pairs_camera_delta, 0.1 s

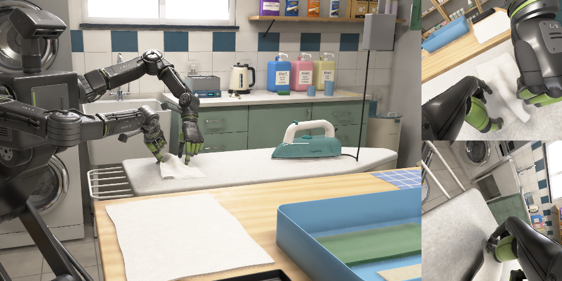R -187 70 1569, 39 84 38, -38 -23 90, 0, tips 14 40 123, 17 54 124, 7 45 63, -10 43 56, -22 42 51. L -102 66 1583, -23 95 23, -38 -31 87, 40, tips 15 -9 124, 15 -84 125, 7 -43 74, -10 -40 66, -21 -39 60. Camera 462, 1 -97 -24

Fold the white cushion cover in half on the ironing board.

R: position x=+0 y=+0 z=+0 thumb thumb_x=+3 thumb_y=+15 thumb_z=-6 index index_x=+2 index_y=-16 index_z=-7 middle middle_x=+0 middle_y=+0 middle_z=+0 ring ring_x=+0 ring_y=+0 ring_z=+0 little little_x=+1 little_y=-1 little_z=+0 | L: position x=+8 y=+0 z=+3 rotation rx=+0.1 ry=+0.0 rz=+0.0 grip=-1 thumb thumb_x=+0 thumb_y=+0 thumb_z=+0 index index_x=+0 index_y=+1 index_z=+0 middle middle_x=+0 middle_y=+0 middle_z=+0 ring ring_x=+0 ring_y=+0 ring_z=+0 little little_x=+0 little_y=+0 little_z=+0
